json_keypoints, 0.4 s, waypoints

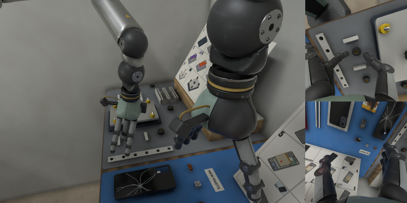R 398 -221 193, 0 0 -100, 0 100 0, 126, tips 0 -75 145, 23 74 147, 0 74 147, -23 74 147. L 380 113 38, -11 11 -99, 70 72 0, 35, tips 0 27 145, 23 -101 131, 0 -26 146, -23 -100 132. Base. Camera 188 -349 464, 46 71 -53, 82 -57 -5
{"right": {"points": [398.1, -220.9, 313.1, 397.9, -293.7, 193.0, 397.9, -147.6, 193.2], "thumb": [0.0, -75.3, 145.1], "index": [23.0, 73.7, 146.7], "middle": [0.0, 73.7, 146.7], "ring": [-23.0, 73.7, 146.7]}, "left": {"points": [392.7, 100.3, 156.4, 399.1, 133.4, 38.0, 360.5, 93.6, 37.8], "thumb": [0.0, 27.3, 144.8], "index": [23.0, -101.1, 130.6], "middle": [0.0, -25.9, 146.4], "ring": [-23.0, -99.9, 131.6]}, "base": [0.0, 0.0, 0.000]}

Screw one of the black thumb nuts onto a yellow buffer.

{"right": {"points": [398.3, -220.7, 313.0, 398.0, -293.7, 192.9, 398.0, -147.6, 193.1], "index": [23.0, 73.6, 146.8], "middle": [0.0, 73.6, 146.8], "ring": [-23.0, 73.6, 146.8]}, "left": {"points": [393.4, 102.8, 141.0, 399.2, 134.1, 22.3, 362.1, 95.8, 22.3], "thumb": [0.0, 25.8, 144.8], "index": [23.0, -102.6, 129.1], "middle": [0.0, -23.9, 146.4], "ring": [-23.0, -103.1, 128.4]}}
